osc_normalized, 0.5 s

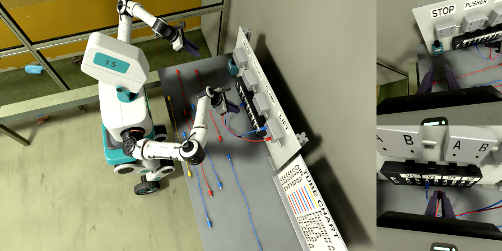R 591 -125 968, 66 -6 -74, -10 -100 0, 14. L 462 199 1101, 67 -8 -74, -11 -99 0, 34. Base. Camera 226 -708 2109, 8 44 -90, 97 -24 -3

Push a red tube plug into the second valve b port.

[0.152, 0.048, -0.176, -0.001, -0.004, 0.160, 1.00, 0.000, 0.000, 0.000, 0.000, 0.000, 0.000, 0.47, 0.000, 0.000, 0.000]
